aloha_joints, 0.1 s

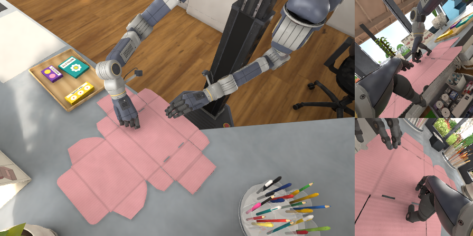R joints 30 45 -59 67 67 -71 -55, 538 -89 756, -1 0 -100, 28 96 0, 29, tips 16 17 107, 16 77 108, 6 44 74, -10 40 66, -21 39 60. L joints 7 -33 -24 114 21 -15 -36, 381 28 785, 52 -21 -83, -76 34 -56, 96, tips 15 12 123, 21 -105 125, 4 -106 125, -13 -107 121, -28 -105 102. Torso joints 529. Base. Camera 807 282 1554, -45 -26 -86, -65 75 11
[0.121, -0.576, -0.411, 1.992, 0.368, -0.264, -0.637, 1.00, 0.015, 0.012, 0.123, 0.021, -0.105, 0.125, 0.004, -0.106, 0.125, -0.013, -0.107, 0.121, -0.028, -0.105, 0.102, 0.524, 0.788, -1.038, 1.174, 1.175, -1.236, -0.960, 0.30, 0.016, 0.017, 0.107, 0.016, 0.077, 0.108, 0.006, 0.044, 0.074, -0.010, 0.040, 0.066, -0.021, 0.039, 0.060, 0.529, 0.000, 0.000, 0.000]

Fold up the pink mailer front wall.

[0.142, -0.549, -0.431, 1.899, 0.366, -0.183, -0.626, 1.00, 0.015, 0.012, 0.123, 0.021, -0.106, 0.124, 0.004, -0.106, 0.125, -0.013, -0.107, 0.121, -0.028, -0.105, 0.102, 0.519, 0.785, -1.039, 1.166, 1.176, -1.230, -0.969, 0.30, 0.016, 0.017, 0.106, 0.016, 0.077, 0.107, 0.006, 0.044, 0.075, -0.010, 0.040, 0.066, -0.021, 0.039, 0.060, 0.529, 0.000, 0.000, 0.000]
